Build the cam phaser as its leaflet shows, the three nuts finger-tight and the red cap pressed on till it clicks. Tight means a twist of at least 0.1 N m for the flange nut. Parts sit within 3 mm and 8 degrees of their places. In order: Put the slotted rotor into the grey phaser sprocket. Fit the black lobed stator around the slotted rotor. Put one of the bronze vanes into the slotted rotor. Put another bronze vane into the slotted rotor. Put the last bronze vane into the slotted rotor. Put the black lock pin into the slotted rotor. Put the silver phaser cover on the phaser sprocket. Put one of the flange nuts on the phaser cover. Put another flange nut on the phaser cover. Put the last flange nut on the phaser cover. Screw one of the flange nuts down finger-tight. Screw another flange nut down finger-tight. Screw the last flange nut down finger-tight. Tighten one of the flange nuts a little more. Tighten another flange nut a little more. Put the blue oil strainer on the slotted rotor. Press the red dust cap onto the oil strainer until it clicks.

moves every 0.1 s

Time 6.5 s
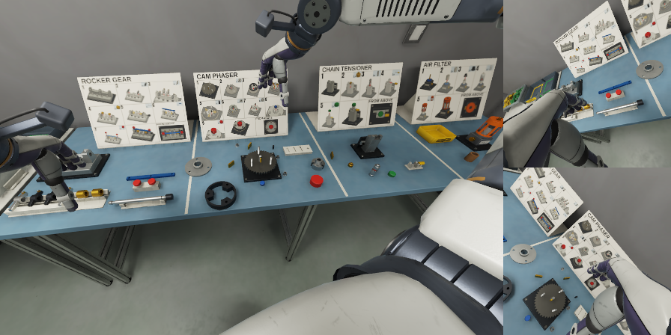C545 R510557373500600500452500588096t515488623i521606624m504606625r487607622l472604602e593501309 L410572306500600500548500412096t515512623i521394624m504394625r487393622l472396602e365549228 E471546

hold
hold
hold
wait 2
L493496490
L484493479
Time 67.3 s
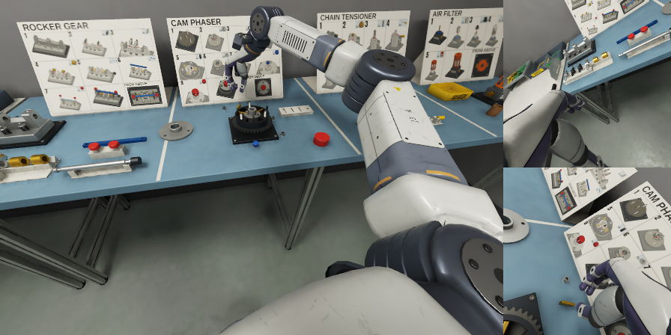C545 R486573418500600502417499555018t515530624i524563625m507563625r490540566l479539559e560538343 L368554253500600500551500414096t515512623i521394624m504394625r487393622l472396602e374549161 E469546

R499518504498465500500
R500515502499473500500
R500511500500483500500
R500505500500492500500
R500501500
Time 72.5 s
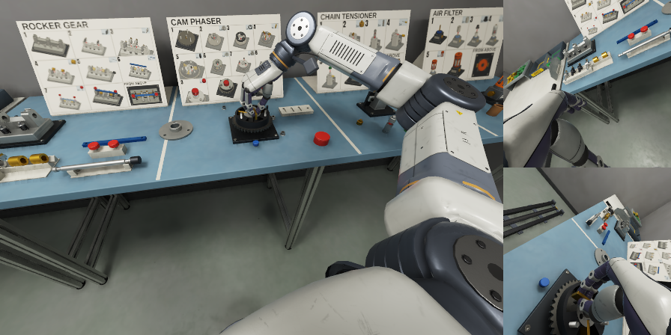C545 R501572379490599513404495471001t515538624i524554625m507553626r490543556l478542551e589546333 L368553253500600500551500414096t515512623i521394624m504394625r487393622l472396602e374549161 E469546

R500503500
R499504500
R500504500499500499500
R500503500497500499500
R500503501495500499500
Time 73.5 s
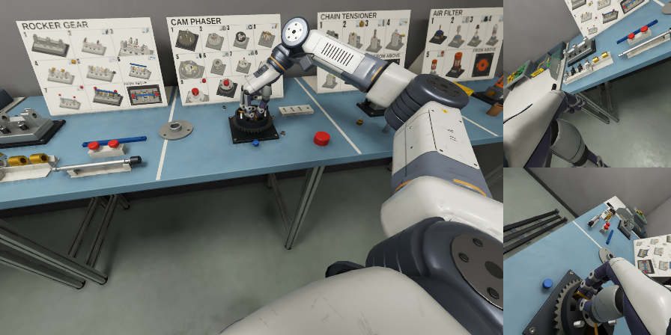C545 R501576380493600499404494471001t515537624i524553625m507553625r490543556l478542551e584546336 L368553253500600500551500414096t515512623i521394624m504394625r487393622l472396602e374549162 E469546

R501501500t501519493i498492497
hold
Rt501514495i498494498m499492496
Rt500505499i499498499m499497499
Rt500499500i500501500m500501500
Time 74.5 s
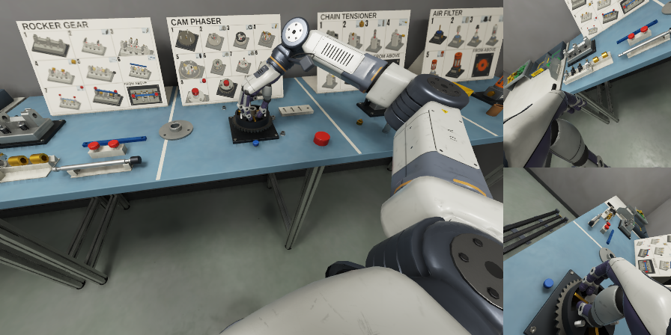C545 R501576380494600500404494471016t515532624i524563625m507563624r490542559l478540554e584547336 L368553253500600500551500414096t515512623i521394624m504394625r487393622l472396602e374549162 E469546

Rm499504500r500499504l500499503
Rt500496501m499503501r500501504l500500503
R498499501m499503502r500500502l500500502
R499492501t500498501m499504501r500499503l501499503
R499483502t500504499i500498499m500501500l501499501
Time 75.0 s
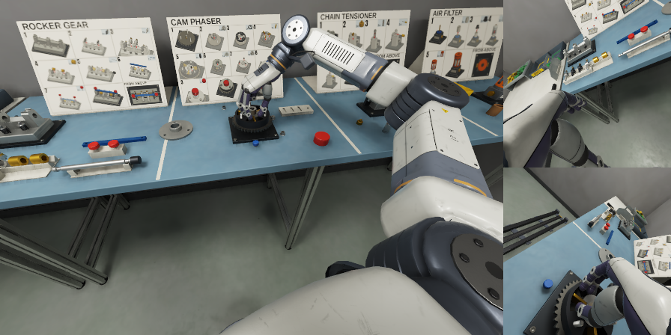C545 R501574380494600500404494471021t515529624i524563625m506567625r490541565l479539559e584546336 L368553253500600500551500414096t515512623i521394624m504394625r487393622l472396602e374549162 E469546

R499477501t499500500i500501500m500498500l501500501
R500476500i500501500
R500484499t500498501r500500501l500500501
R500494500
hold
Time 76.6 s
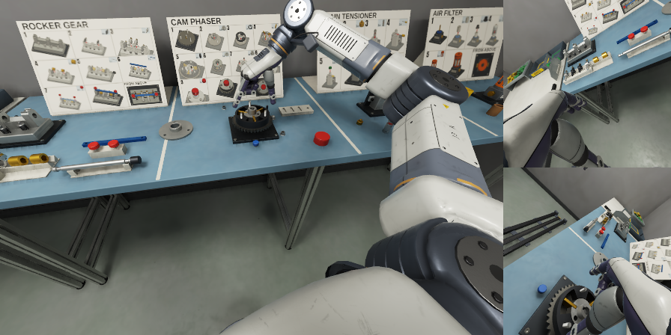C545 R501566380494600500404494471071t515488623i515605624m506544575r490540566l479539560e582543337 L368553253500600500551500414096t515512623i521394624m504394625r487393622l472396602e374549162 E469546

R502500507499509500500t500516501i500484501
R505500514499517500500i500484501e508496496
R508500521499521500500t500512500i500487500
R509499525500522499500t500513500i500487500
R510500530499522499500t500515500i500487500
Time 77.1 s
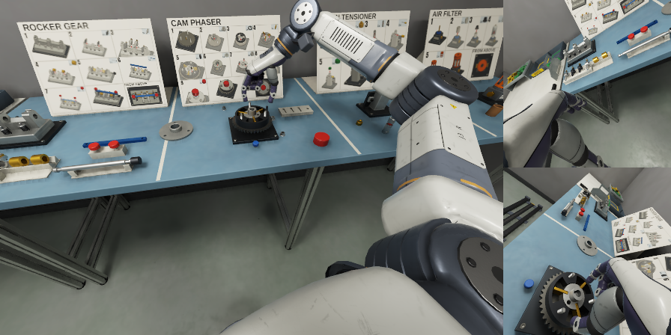C545 R504567389495600500400495503037t515511624i515582625m506544574r490540566l479539560e584543336 L368554253500600500551500414096t515512623i521394624m504394625r487393622l472396602e374549161 E469546

R510500533499522499500t500513500i500487500
R511500534500522499500t500510500i500488500
R511499533500522499500t500508500i500488500
R511499533500521499500t500508500i500490500
R511501533500521499500t500508500i500495500
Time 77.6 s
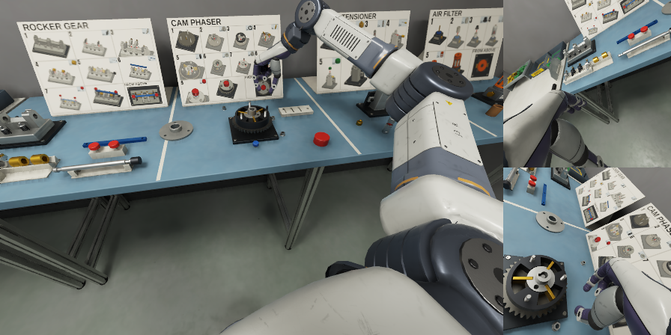C545 R510566407496600500409496541013t515526624i515565625m506544574r490540566l479539560e582542337 L368554253500600500551500414096t515512623i521394624m504394625r487393622l472396602e374549161 E469546

R510505530500522498500t500503500i500497500e494494502
R508509526500522498500t500504500e496495501
R506513519500522498500t501504499i501494499r500500499l500500499e499498500
R504517512500521499500t500502500i500499500r499500500l501500500e503502499
R502518507500522498500e504501498
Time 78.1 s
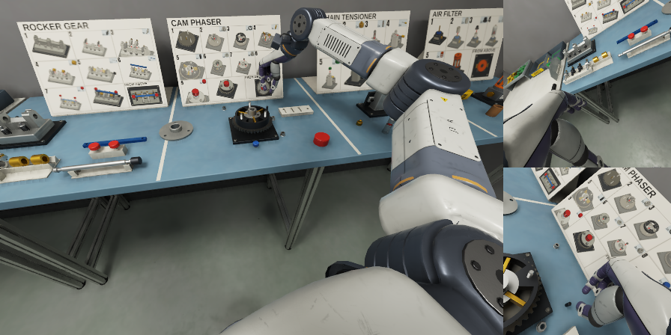C545 R514573418498600500432499573006t515531624i516561625m506544574r490540566l479539559e580540337 L368554253500600500551500414096t515512623i521394624m504394625r487393622l472396602e374549161 E469546

R501516503500520498500e503498498
R500513501500514499500e503500498
R500510500500508499500r501500500
R500506500
hold
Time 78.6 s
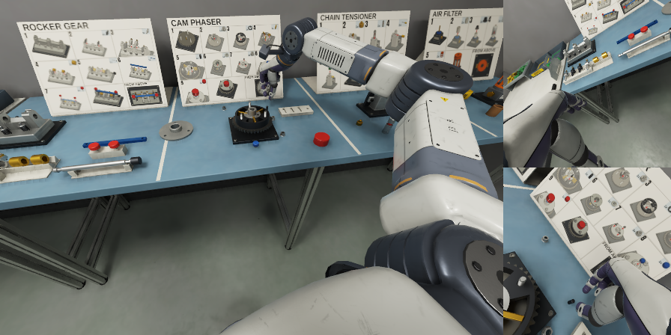C545 R514578418501600500446501584008t515530625i516562625m506544574r490540566l479539560e581541337 L368554253500600500551500414096t515512623i521394624m504394625r487393622l472396602e374549161 E469546

hold
hold
R500509500
R500518501
R501522501
R501520500
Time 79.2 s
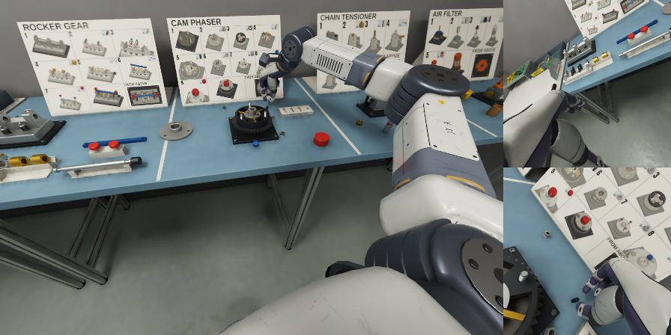C545 R514584418501600500446501584008t515530625i516562625m506544574r491540566l479539560e582543337 L368554253500600500551500414096t515512623i521394624m504394625r487393622l472396602e374549161 E469546

R500516500
R499512500
R500507500
hold
hold
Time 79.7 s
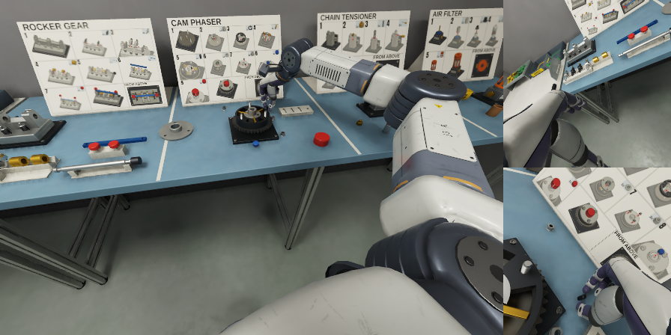C545 R514589418501600500446501584008t515530625i516562625m506544574r491540566l479539560e582545337 L368554253500600500551500414096t515512623i521394624m504394625r487393622l472396602e374549161 E469546

hold
Rt500506500i500495500
hold
Ri500495500
Rt500505500i501495500
Rt500505500i501495500
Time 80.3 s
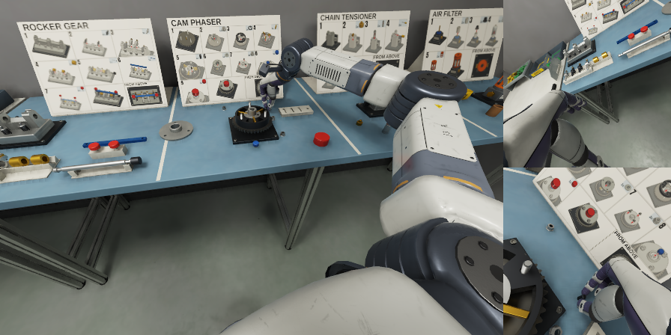C545 R514589418501600500446501584000t515536625i516557626m506544574r491540566l479539560e582545337 L368554253500600500551500414096t515512623i521394624m504394625r487393622l472396602e374549161 E469546

Rt500501499i500498499
Rt501505498i501494498m500500499r500500499l500500499
Rt501509496i502490496m500500497r500500497l500500497
R499495500t501511496
R499486500i502490497m500500497r500500497l501500497
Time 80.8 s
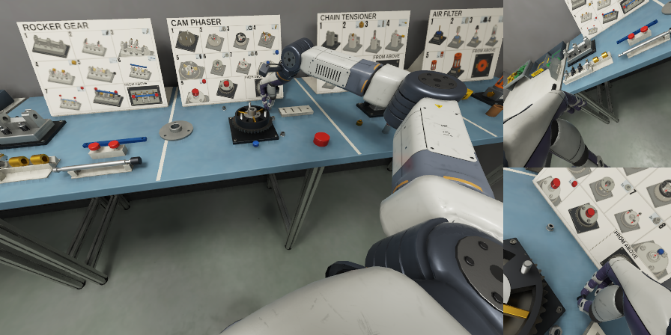C545 R514589418501600500446501584000t515538624i517556626m506544572r491540564l479539557e582545337 L368554253500600500551500414096t515512623i521394624m504394625r487393622l472396602e374549161 E469546

R500472500500505500500t501510497m500500497r499500497l501500497
R500460499500513500500i501490496m500500497e496480499
R497456492500520500500m500500497r500500497l500500498
R493458479501522500500m500500497r500501497l500500498
R490470466500522500500
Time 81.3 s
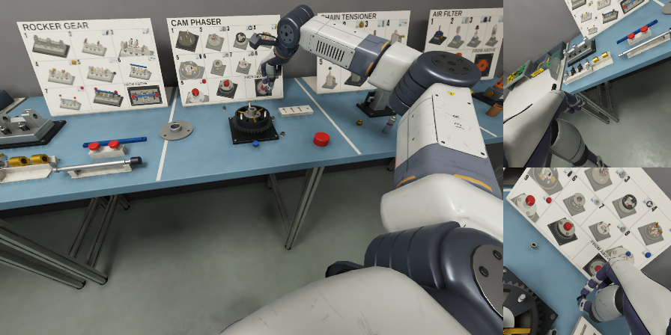C545 R513570414500600500468500595000t515538624i517555625m506544567r490540560l479539554e581536336 L368554253500600500551500414096t515512623i521394624m504394625r487393622l472396602e374549161 E469546

R487485455500522500500t502510497m500500497r500501497l500501498
R485497451499522500500
R486502453499522499500m500500497r500501498
R488506460499522499500
R490511469499522500500m500501498r499501499l500501499e487492504
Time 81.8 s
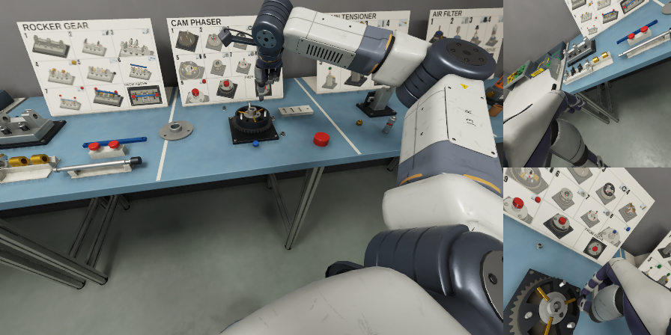C545 R506567392500600500508500600000t515538624i517555625m506544564r490542557l479540552e581532335 L368554253500600500551500414096t515512623i521394624m504394625r487393622l472396602e374549161 E469546

R493516480499519500500
R497517490499514499500
R499513496499508499500t502508498i501492498r500501499l500501500
Rt501505499i500495499m500500501r500501500
Rt501504499i500496499m500499502r500500502l501500502
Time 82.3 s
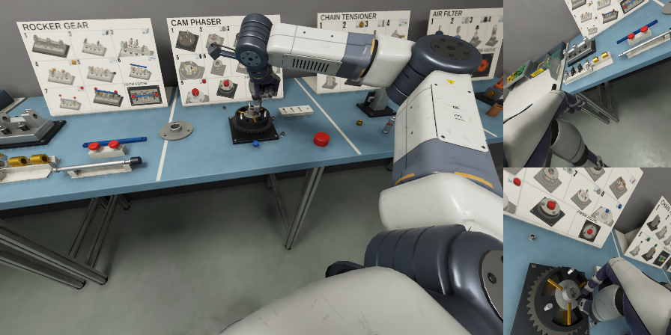C545 R504573386500600500529500596000t515538624i516556626m506545563r490543556l478542551e577531337 L368554253500600500551500414096t515512623i521394624m504394625r487393622l472396602e374549161 E469546

R500500500m500499503r500499503
Rm500499503l501499502
R500501500502500500500m500500503r500499502l500499502
R500503500505500499500
R500504500506500499500
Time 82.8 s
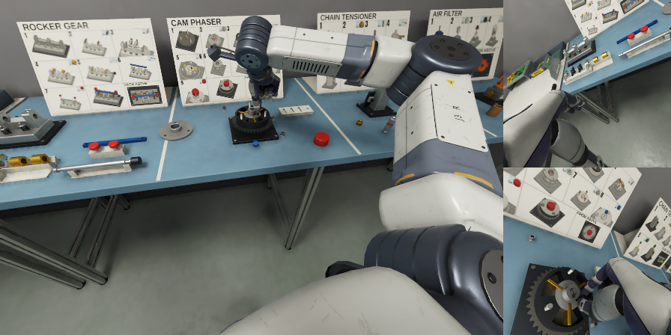C545 R504574386501600503529497596000t515537624i516556626m506544567r490541560l478540554e577531337 L368554253500600500551500414096t515512623i521394624m504394625r487393622l472396602e374549161 E469546

R499504500i501495498
R500504500t502505498i501494498
R500504500
R500504500m500500499r500500499
R500505500t501507498i501493498l501501499
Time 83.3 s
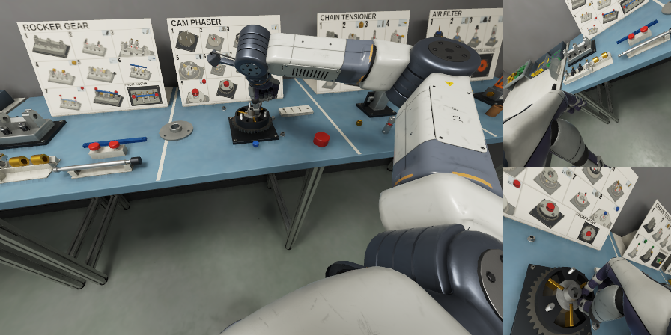C545 R504575386501600506529494595000t516537624i516556626m506544567r490541560l478540554e577532337 L368554253500600500551500414096t515512623i521394624m504394625r487393622l472396602e374549161 E469546

R500505500t501508498i501492497m500500498r500501498
Ri502491497m500500498r500501498l500501498
Rt501509498i502490497m500500497r500501498
Rt501510497r500501498l500501498
Rt501509497i501490496
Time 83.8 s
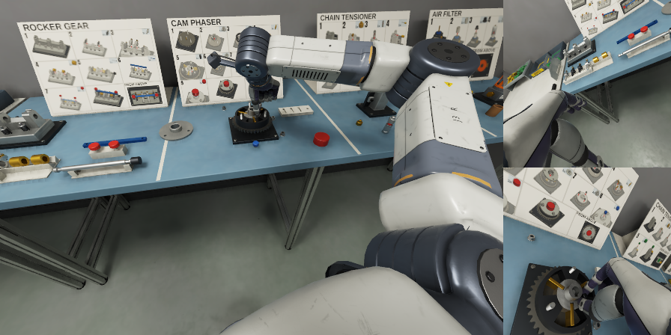C545 R504576386501600506529494595000t516538624i517556626m506545564r490543557l478541552e577533337 L368554253500600500551500414096t515512623i521394624m504394625r487393622l472396602e374549161 E469546

hold
R500499500
R500497500
R499495500
R499494500t500506498i501493498
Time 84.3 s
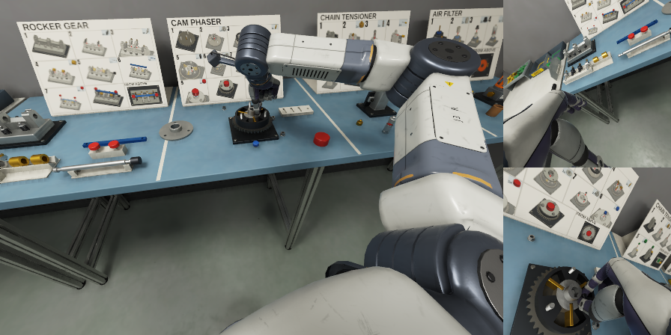C545 R504575386501600506529494596000t516538624i516555625m506544564r490543556l478542551e577532337 L368554253500600500551500414096t515512623i521394624m504394625r487393622l472396602e374549161 E469546

R500494500t500503499i501496499m500500501r500500501l500499501
Rm500500502r500499502l501499502
Rt500504499m500500503
Rr500499502l501499502
hold
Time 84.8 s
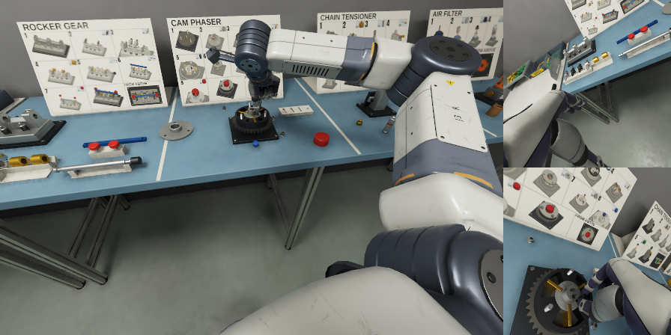C545 R504573386501600506529494596000t516537624i516556626m506544566r490542559l479541553e577532337 L368554253500600500551500414096t515512623i521394624m504394625r487393622l472396602e374549161 E469546

hold
R500501500500500501500
R501503499501500502500
R501504499
R500504500
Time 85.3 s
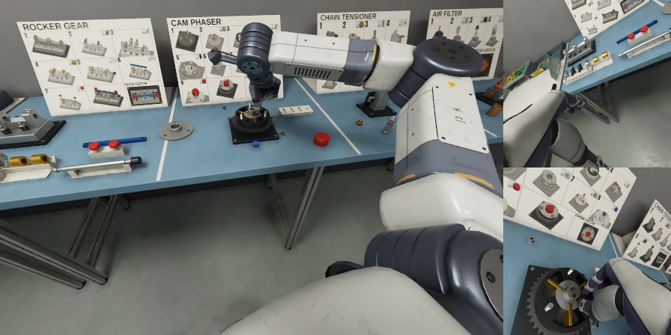C545 R505574386499600507529494595000t516537624i516556626m506544567r490542559l479540554e578533337 L368554253500600500551500414096t515512623i521394624m504394625r487393622l472396602e374549161 E469546

R500504500
R500504500
R500503500
R500503500
hold
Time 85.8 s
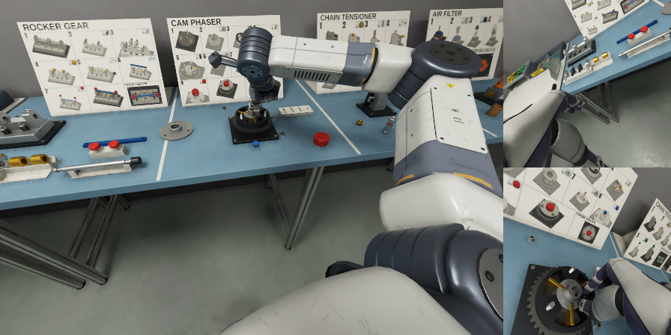C545 R505576386499600507529494595000t515537624i516556626m506544567r490542559l479540554e578533337 L368554253500600500551500414096t515512623i521394624m504394625r487393622l472396602e374549161 E469546

Rt501505499i500494498m500499501r500500501
hold
Rt502507498i501492497m500500499r500500499
Rt501505498i501494498l500500499
Rt500502499i500498499m500500499r500500499
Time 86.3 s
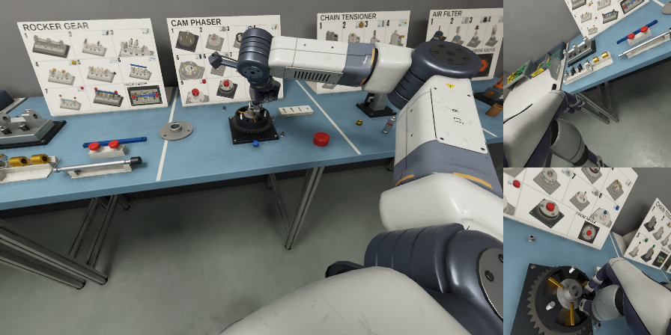C545 R505576386499600507529494595000t515538624i516556625m506544566r490542559l479540554e578533337 L368554253500600500551500414096t515512623i521394624m504394625r487393622l472396602e374549161 E469546

Rt500499500i500501500m500500501r500500501l500500501
Rt500497500i500504500r500500501l500500501
Rt500495500i499505500
Rt500493500i499507500m500499503r500500502l500500502
Rt500492500i499505500m500498504
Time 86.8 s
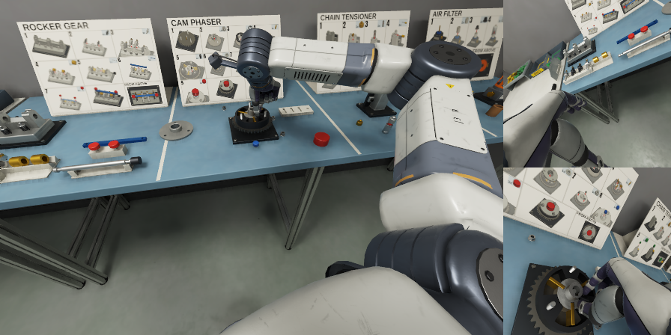C545 R505576386499600507529494595004t515533624i515561625m506544568r490541560l478540555e578533337 L368554253500600500551500414096t515512623i521394624m504394625r487393622l472396602e374549161 E469546

Rm500499504l500500503
R500499500t500495500r500500502
R500491500t500500501m500500502
R500482500t500502500m500500502r500500502l500500501
R500476500t500503500r499500502l500500501e497488498
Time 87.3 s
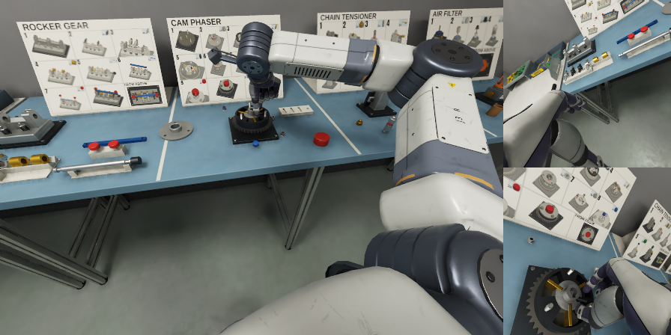C545 R505573386499600507529494595010t515528624i515564625m507543573r490541563l478540558e578532336 L368554253500600500551500414096t515512623i521394624m504394625r487393622l472396602e374549161 E469546

R500477500m500501501
R500485500
R500495500r500499501l501499501
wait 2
Rr500500501
Rt500496501i500506501
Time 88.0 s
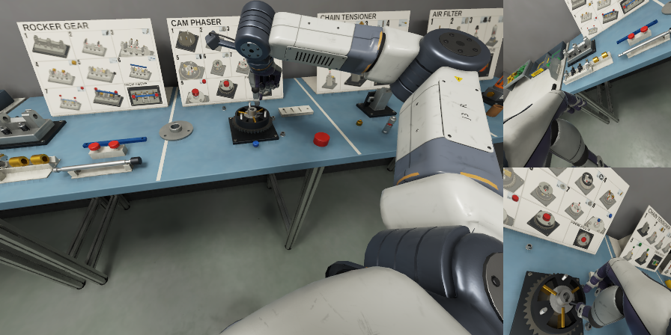C545 R504566386499600507529494595009t515530624i515564625m507543574r490540566l479539559e578529336 L368554253500600500551500414096t515512623i521394624m504394625r487393622l472396602e374549161 E469546

Rt499483503i499519503
Rt499469501i499530501
Rt500464498i500532498
Rt501473496i501524495
Ri501513497
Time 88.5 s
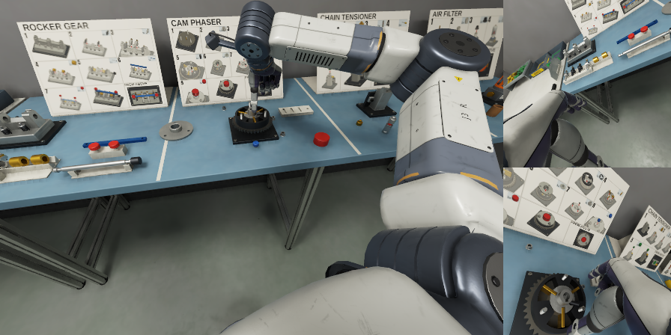C545 R504566386499600507529494595064t515493624i515600625m507544574r490541566l479539559e578529336 L368554253500600500551500414096t515512623i521394624m504394625r487393622l472396602e374549161 E469546

hold
hold
hold
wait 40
R501502500499498500500t500513502i500487502
R501504501499496500500t500517500i500483500
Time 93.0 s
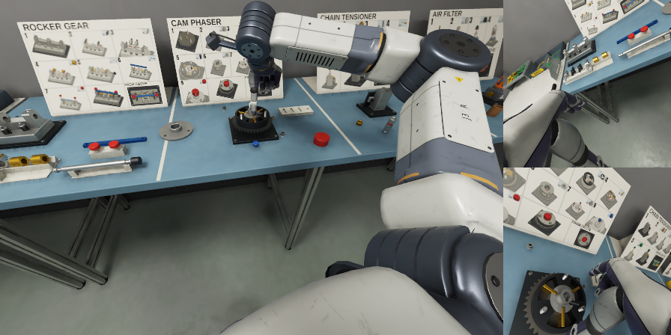C545 R505567386499600506527494596062t515494624i515598625m507544574r490541566l479539559e578529336 L368554253500600500551500414096t515512623i521394624m504394625r487393622l472396602e374549161 E469546

R501506501499495500500t500515498i500485497
R501506500499495499500t500510492i500488488
R502507500499495499500t501511485i501488484
R502507500499495500500t500510486i501490487
R502507500499495500500t501512489i501491493
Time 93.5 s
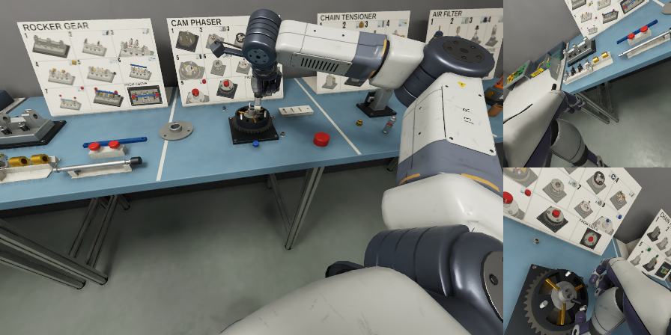C545 R505570386500600504519496598030t516515609i516576609m507544574r490541566l479539559e581532335 L368554253500600500551500414096t515512623i521394624m504394625r487393622l472396602e374549161 E469546

R502507500499495500500t501512495i501491498
R501507500499494500500t501514498i501489500
R501506500499495500500t500502499i500499499r500500499
R501504500499495500500t500498500i501496500r500499500
R501504500499495499500t500499501i500499500
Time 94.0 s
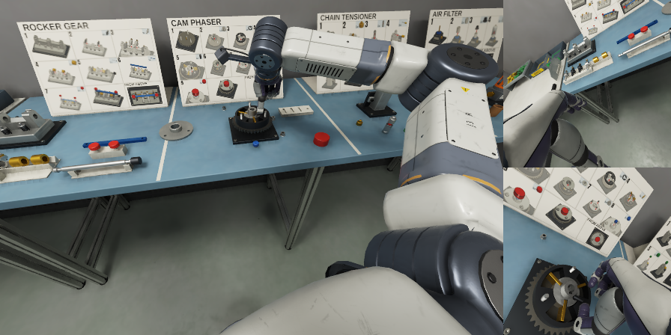C545 R506573386500600502509498600017t517524606i517567607m507544574r490540566l479539559e583534334 L368554253500600500551500414096t515512623i521394624m504394625r487393622l472396602e374549161 E469546

R501504501498495499500t500497500i501495499m500500499r500500499l500500499
R501504501498495500500t500502500i500498500m500500501r500501500l501500500
R501503500499495500500t501505499m500500501l500500501
R501503500499495500500t501505500r500500501l500500501
Rt501504500
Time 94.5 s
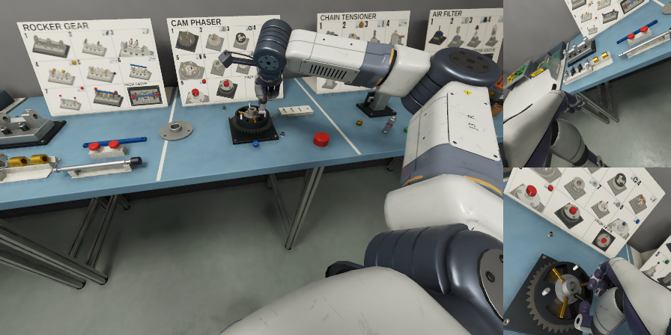C545 R506575386500600500501500600011t517528606i518565608m507544574r490541566l479539560e585535334 L368554253500600500551500414096t515512623i521394624m504394625r487393622l472396602e374549161 E469546

Rt500500499i501497499m500500499r500500499l500500499
Rt500501500i500499500m499500500r500500499l501500500
Rt500501499i500498499m500500499l501500499
R500501500t500500501i500501501m500500501r500500501l501500500
R500507500t500501500
R500514500i500501501
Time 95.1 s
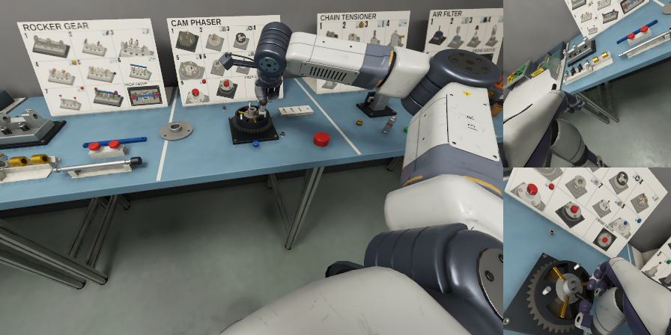C545 R507577386500600500500500600009t518530606i518564608m506543575r490540566l479539559e585536334 L368554253500600500551500414096t515512623i521394624m504394625r487393622l472396602e374549161 E469546

R500515500
R500512500
R500507499
hold
hold
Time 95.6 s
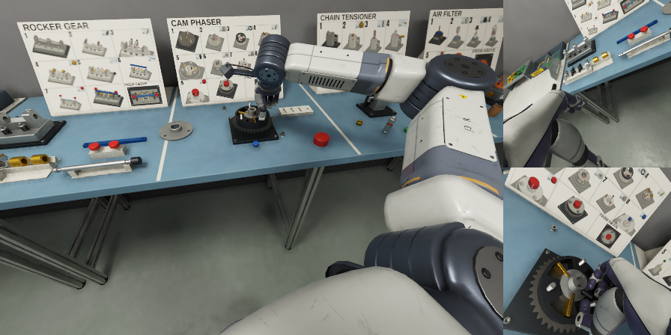C545 R507581386500600500500500600008t518530606i518564608m506543575r490540566l479539559e586537334 L368554253500600500551500414096t515512623i521394624m504394625r487393622l472396602e374549161 E469546

hold
Rt500505501i500495500
hold
Rt500504500i500495500
Rt500502500i501495500
Ri501495500
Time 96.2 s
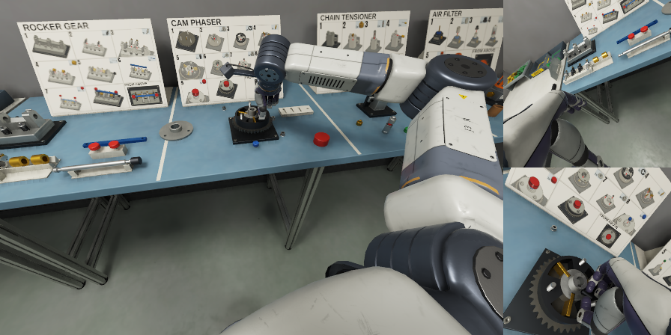C545 R507581386500600500500500600000t518535606i519557608m506543575r490540566l479539559e586538334 L368554253500600500551500414096t515512623i521394624m504394625r487393622l472396602e374549161 E469546

Rt500501500i501495500
Rt500502500i500497500
Rt500499499i500499499m500500499
Rt500502498i500498498m500500498r500500498l500500499
Rt501503497i501496497m500500497r500500497l500500497
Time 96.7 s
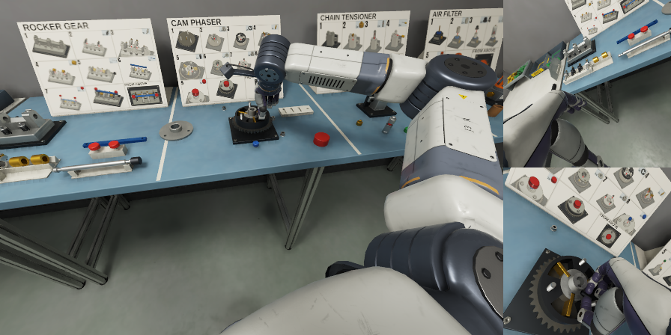C545 R507581386500600500500500600000t517535606i519555607m506544573r490540565l479539559e586537334 L368554253500600500551500414096t515512623i521394624m504394625r487393622l472396602e374549161 E469546

Rm500500497
Rt501504499i501496499m500500497r500500497
Rm500500497r500500497l501501498
R500498501m500500497l501501498
R500497501i500496498m500500497r500500497l501501498
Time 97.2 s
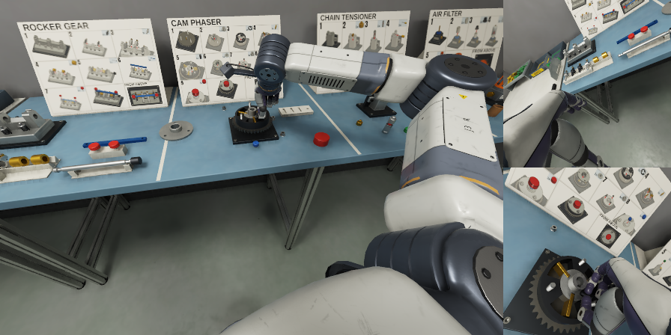C545 R507581386500600500500500600000t518536606i519554608m507544569r490540561l479540555e586537334 L368554253500600500551500414096t515512623i521394624m504394625r487393622l472396602e374549161 E469546

R500495500m500500497l500500498e500495499
R500493500i500495498m500500497r500501497l500500498
R500491500
R500491500t500504498m500500497r500501498l500501498
R500491500
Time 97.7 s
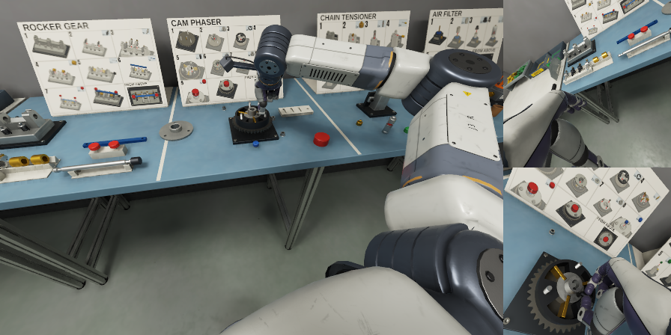C545 R507577386500600500500500600000t518536606i519553608m507544564r490541558l479541552e586536334 L368554253500600500551500414096t515512623i521394624m504394625r487393622l472396602e374549161 E469546

R500491500i501496497m500501498r500501498
R500492500
R500493500
Rr499501499l500501499
hold
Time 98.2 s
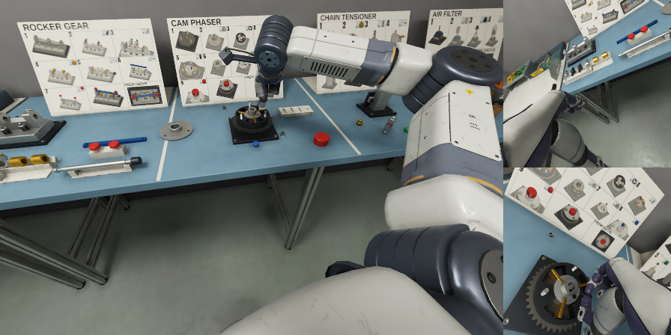C545 R507574386500600500500500600000t518536606i519553608m507545563r490542556l478542551e585535334 L368554253500600500551500414096t515512623i521394624m504394625r487393622l472396602e374549161 E469546

hold
R491500496500498500500
R482500491500496500500
R471500485500496500500
R465500482500496500500e477489508
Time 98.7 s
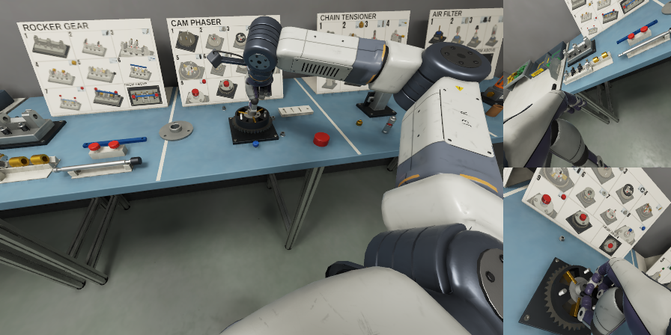C545 R498574381500600500495500600000t518536606i519553608m507545563r490543556l478542551e581534335 L368554253500600500551500414096t515512623i521394624m504394625r487393622l472396602e374549161 E469546

R461500480500496500500
R461499480500496500500
R460499480500495500500
R460500480500495500500
R460500479500496501500e467492506
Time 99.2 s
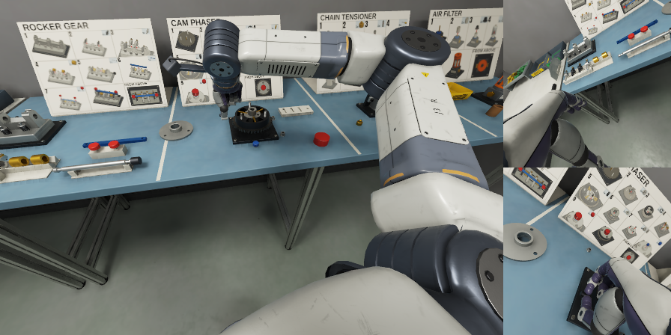C545 R477573371501600500487500599000t518536606i519553608m507545563r490543556l478542551e566529340 L368554253500600500551500414096t515512623i521394624m504394625r487393622l472396602e374549161 E469546

R460500479500496501500e466493505
R463506481500496500500e467496504
R468516484500495500500e471502504
R480529490500495500500e483511505
R491537495499496501500e494516505
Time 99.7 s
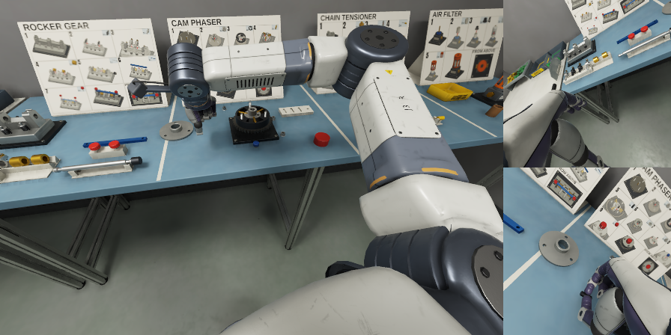C545 R462582363501600500479500598000t518536606i519553608m507545563r490543556l478542551e551529343 L368554253500600500551500414096t515512623i521394624m504394625r487393622l472396602e374549161 E469546

R499537499499496501500e501516504
R501531500500496500500
R500522500501497500500
R500516500500498500500
R500509500
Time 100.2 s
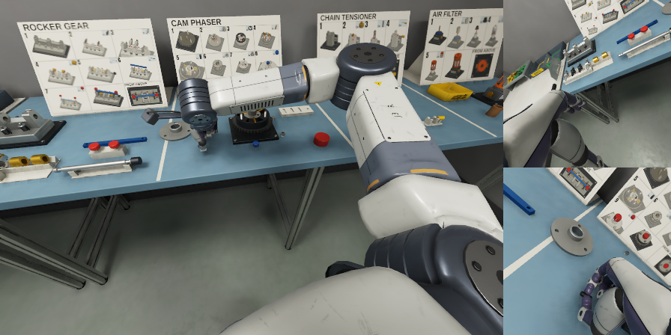C545 R461594363500600500475500597000t518536606i519554608m507545563r490543556l478542551e551536344 L368554253500600500551500414096t515512623i521394624m504394625r487393622l472396602e374549161 E469546

R500506500
R500503500
R500502500
hold
hold
Rt500502500i500497499
